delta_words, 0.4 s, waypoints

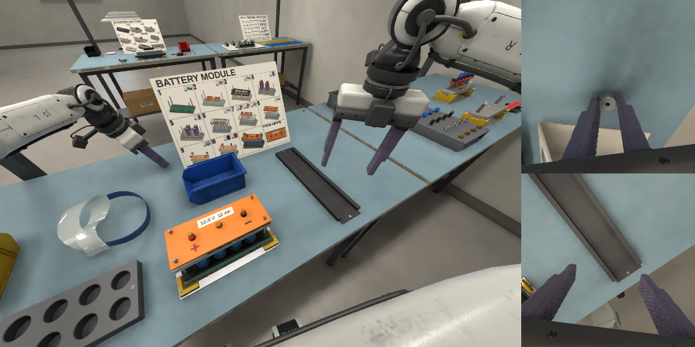R 204 274 303, 0 100 1, 96 0 -29, 92. L -349 408 462, 23 94 25, -75 0 67, 24. Base. Camera 426, 0 71 70, 100 0 0

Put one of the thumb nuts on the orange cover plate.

L right 18 up 65 near 9 close 9 B500500500
